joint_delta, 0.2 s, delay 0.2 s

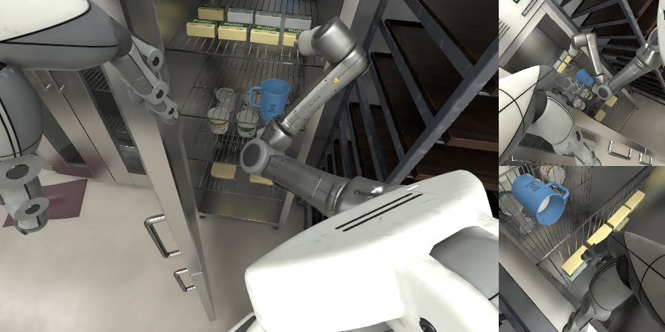R joints 66 4 58 126 150 97 43, 589 -553 1396, 24 -94 -23, 88 31 -36, 104, tips 9 -10 133, 25 112 135, 6 113 135, -11 113 131. L joints 126 82 -35 125 141 -83 33, 268 123 1598, 15 -4 -99, -41 91 -10, 104, tips 9 10 133, 25 -112 135, 6 -113 135, -11 -113 131. Torso joints 855. Camera 105 122 1744, 49 -42 -77, -60 -80 5

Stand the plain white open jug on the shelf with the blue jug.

R443543438493539551291500t500500500i500500500m500500500r500500500 L338628543530524588287500t500500500m500500500 T499
